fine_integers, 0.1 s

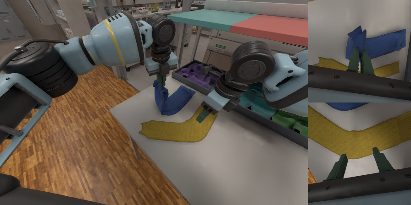R 498 -135 892, 9 11 -99, 76 -64 0, 60. L 624 38 919, 12 -6 -99, 45 -89 11, 6. Base. Head 9 46. Camera 225 12 1209, 69 10 -72, 15 -99 0
49846,-13548,89227,-27858,-12956,-1916,5967,62447,3846,91904,29681,7077,1498,629,0,0,0,1490,7998

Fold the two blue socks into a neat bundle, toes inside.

49873,-13570,89248,-27848,-12961,-1943,5967,62897,3074,91749,29322,7614,1683,759,5,-10,1,1500,7994
